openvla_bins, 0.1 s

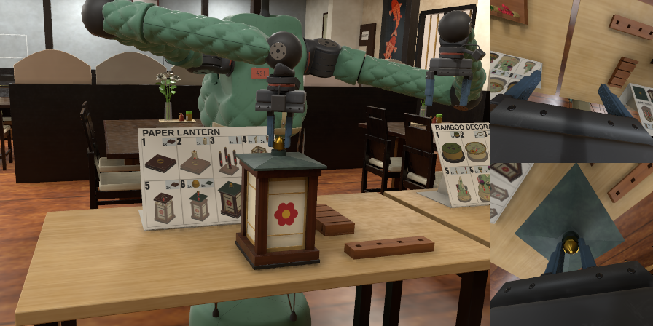R 81 -49 1142, -2 98 21, 98 7 -21, 27. L 582 -179 1402, -3 98 21, -95 4 -30, 110. Base. Camera 473, 3 -98 -21

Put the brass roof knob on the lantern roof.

128 128 128 127 167 136 1 128 128 128 128 128 128 255 128 128 128
